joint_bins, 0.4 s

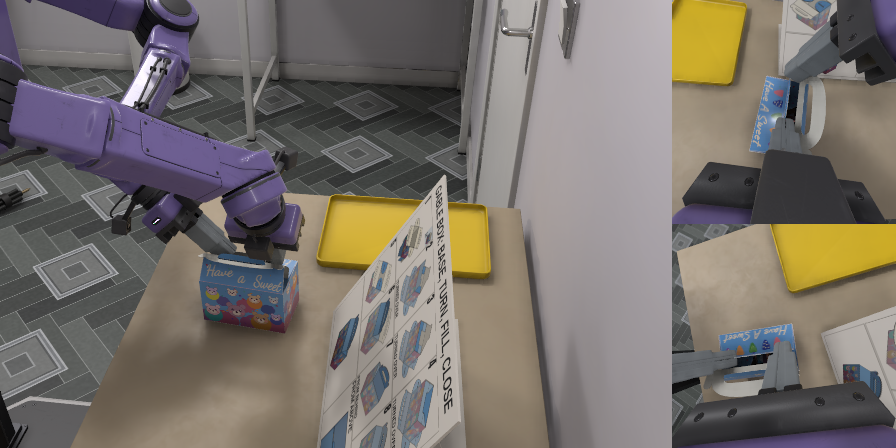R joints 104 18 43 79 -21 -40 128, 568 -41 129, 4 47 -88, 100 -9 0, 0. L joints 62 20 83 107 -16 98 -119, 484 -26 114, 70 -7 -71, -11 -99 -1, 0. Torso joints 839. Base. Camera 761 -916 837, -10 80 -59, 99 12 0

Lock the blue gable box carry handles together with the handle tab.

128 129 128 129 128 128 127 1 128 128 128 128 128 128 128 0 128 128 128 128
